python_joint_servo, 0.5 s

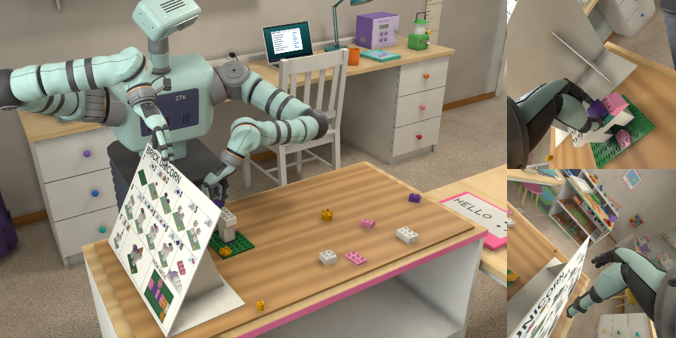R joints 120 73 -77 117 -128 97 -137, 515 -153 331, 3 0 -100, 100 0 3, 81, tips 13 -10 103, 18 89 104, 3 89 105. L joints 70 44 -53 116 99 -78 14, 430 3 110, 4 0 -100, -6 100 -1, 16, tips 12 -20 104, 12 -60 105, 5 -37 56. Torso joints 173. Base. Camera 1528 -441 797, -80 41 -45, 47 88 -4
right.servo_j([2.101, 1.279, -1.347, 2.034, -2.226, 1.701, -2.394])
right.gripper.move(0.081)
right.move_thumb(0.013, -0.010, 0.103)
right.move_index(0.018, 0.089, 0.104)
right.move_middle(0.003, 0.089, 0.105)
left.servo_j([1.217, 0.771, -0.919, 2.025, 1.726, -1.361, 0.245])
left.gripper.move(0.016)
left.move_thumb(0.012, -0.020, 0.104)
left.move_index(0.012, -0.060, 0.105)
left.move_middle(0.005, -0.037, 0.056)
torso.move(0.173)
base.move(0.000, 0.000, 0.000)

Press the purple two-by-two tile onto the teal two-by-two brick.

right.servo_j([2.102, 1.279, -1.346, 2.035, -2.226, 1.702, -2.394])
left.servo_j([1.221, 0.775, -0.918, 2.027, 1.732, -1.363, 0.247])
left.gripper.move(0.000)
left.move_thumb(0.013, -0.026, 0.104)
left.move_index(0.013, -0.054, 0.104)
